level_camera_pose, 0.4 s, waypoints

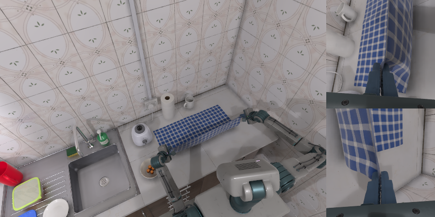R 510 1200 865, -27 75 60, -30 -66 69, 2. L -47 1198 616, 33 60 73, 31 66 -68, 2. Camera 2236, -6 77 63, 100 8 0
R627800466473575560470434569002 L488800404533560573531566432002

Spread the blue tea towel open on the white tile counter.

R633813455474577558469437571000 L493813393535560572532564430000
